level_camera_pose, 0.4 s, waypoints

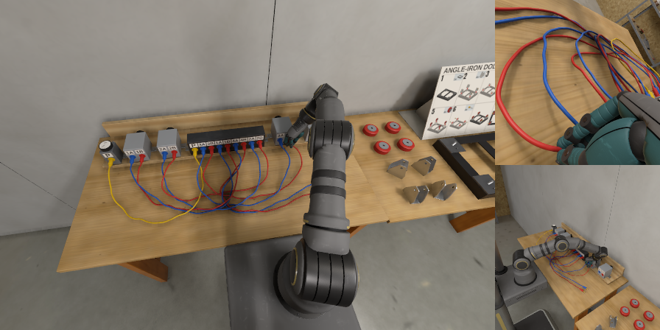R 173 646 560, -2 99 13, -85 5 -53, 0, tips 15 34 104, 21 44 106, 6 46 106. Base. Head -9 55. Camera 1553, 0 82 58, 100 0 0
R543662390498599513415505447000t500500500i500500500m500500500 B500500500 E500500

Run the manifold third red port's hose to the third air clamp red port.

R542661389498599512415505447025t497486501i498515499m499513500 B501500500
